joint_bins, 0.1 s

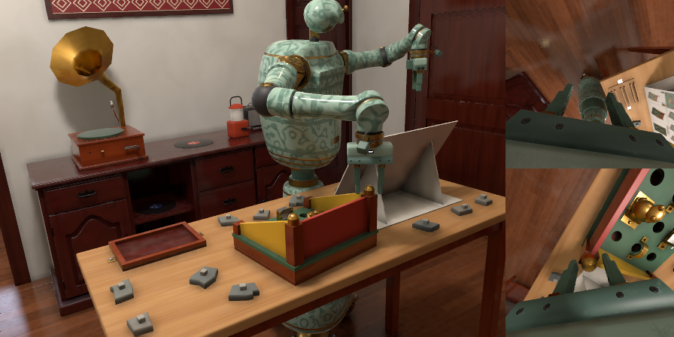R joints 60 77 -56 84 116 -105 109, 436 -544 166, 0 1 -100, -95 -33 0, 45. L joints 94 69 -68 120 151 -137 -53, 390 322 323, 0 0 -100, 37 -93 0, 62. Torso joints 338. Base. Camera 731 -1595 555, -50 82 -29, 86 51 -6

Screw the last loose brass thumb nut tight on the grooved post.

132 129 129 130 132 121 132 105 128 128 128 128 128 128 128 144 128 128 128 128
